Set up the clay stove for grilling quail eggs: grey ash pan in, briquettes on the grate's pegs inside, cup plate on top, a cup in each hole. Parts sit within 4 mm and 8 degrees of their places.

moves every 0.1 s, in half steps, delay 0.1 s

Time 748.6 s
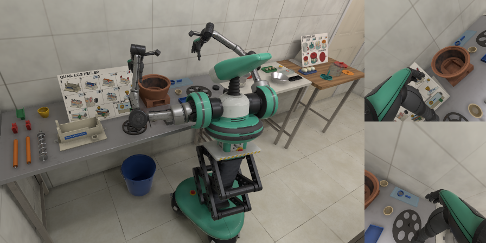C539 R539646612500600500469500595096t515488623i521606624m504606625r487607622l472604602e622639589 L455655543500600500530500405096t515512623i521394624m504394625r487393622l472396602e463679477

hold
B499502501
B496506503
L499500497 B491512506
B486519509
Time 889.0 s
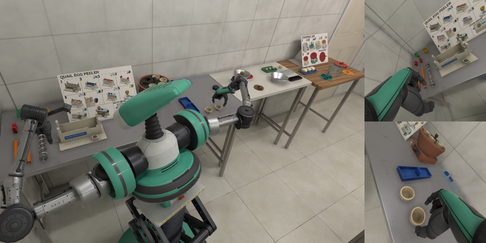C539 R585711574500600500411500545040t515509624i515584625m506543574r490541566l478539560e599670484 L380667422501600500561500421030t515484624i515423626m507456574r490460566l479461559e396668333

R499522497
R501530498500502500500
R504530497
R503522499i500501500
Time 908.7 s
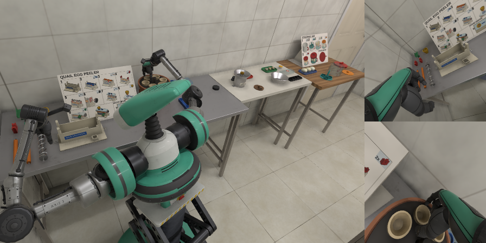C539 R460686600501600499435501576040t515509625i515584626m507543573r490540564l479539556e533674531 L380667422501600500561500421030t515484624i515423626m507456574r490460566l479461559e396668334

R515452492i500501500r500500502l501499502
R536448483500504500500r500500501l500500502
R565458471500508500500i500499500
R588474463500508500500
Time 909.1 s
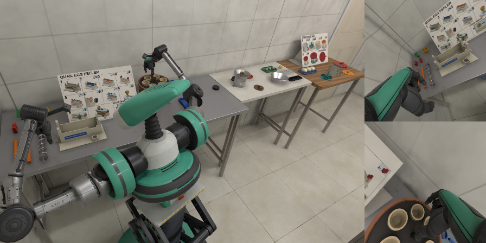C539 R467676596500600500437500578040t515509625i515585626m506543574r490540566l479539559e538672531 L380667422501600500561500421030t515484624i515423626m507456574r490460566l479461559e396668334

R598482457500508500500
R599484455499510502500
R596484456497510501500e592494472
R596482456498510499500e588486465
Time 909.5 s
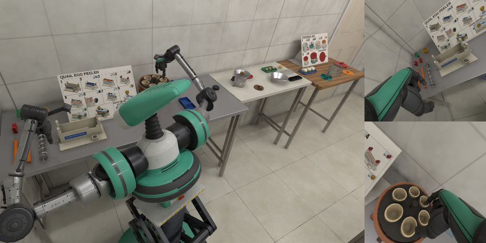C539 R488673587499600500443499582040t515509625i515584625m506543574r490540566l479539559e559673526 L380667422501600500561500421030t515484624i515423626m507456574r490460566l479461559e396668334

R598484457498510499500
R600488456498510499500
R601490454498510499500
R599490453498510499500
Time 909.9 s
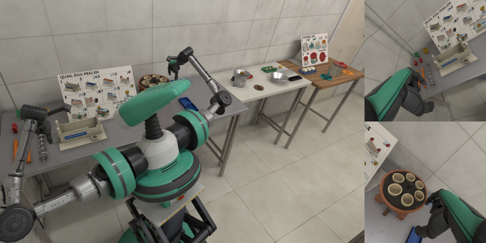C539 R508670577500600501449499586040t515509625i515584625m506543574r490540566l479539559e578670514 L380667422501600500561500421030t515484624i515423626m507456574r490460566l479461559e396668334

R599490455497510501500
R595488457497510501500
R584488465498508499500e547488437
R568490470498506499500e533496450
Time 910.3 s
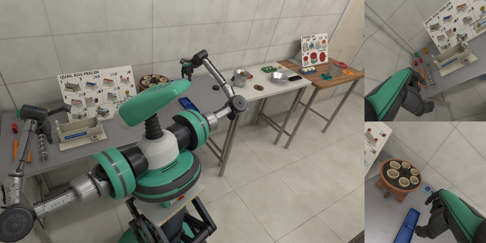C539 R528668568500600500455499590040t515509625i515584625m506543574r490540566l479539559e592665498 L380667422501600500561500421030t515484624i515423626m507456574r490460566l479461559e396668334

R552496478498506499500e527502458
R540496485
R524498493500502500500
hold
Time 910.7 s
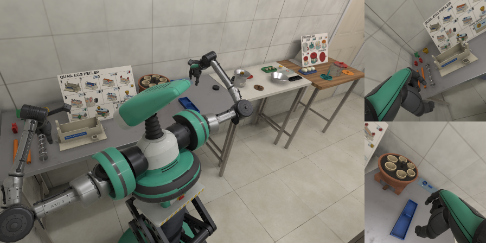C539 R537667564500600500458500591040t515509625i515584625m506543574r490540566l479539559e596666491 L380667422501600500561500421030t515484624i515423626m507456574r490460566l479461559e396668334

hold
hold
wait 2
R498498499
hold
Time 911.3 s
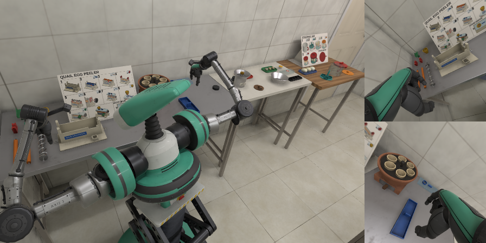C539 R537667564500600500458500591040t515509625i515584625m506543574r490540566l479539559e596666491 L380667422501600500561500421030t515484624i515423626m507456574r490460566l479461559e396668334

hold
hold
hold
hold
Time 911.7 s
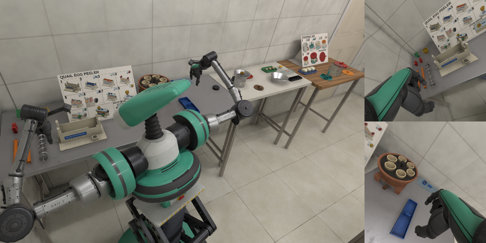C539 R537667564500600500458500591040t515509625i515584625m506543574r490540566l479539559e596665491 L380667422501600500561500421030t515484624i515423626m507456574r490460566l479461559e396668334

hold
hold
hold
hold
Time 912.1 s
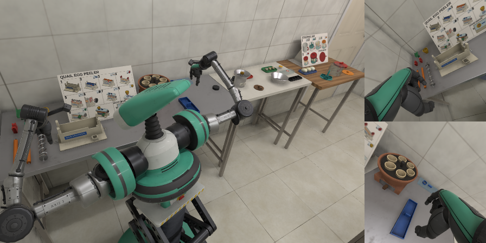C539 R537667564500600500458500591040t515509625i515584625m506543574r490540566l479539559e596665491 L380667422501600500561500421030t515484624i515423626m507456574r490460566l479461559e396668334

done
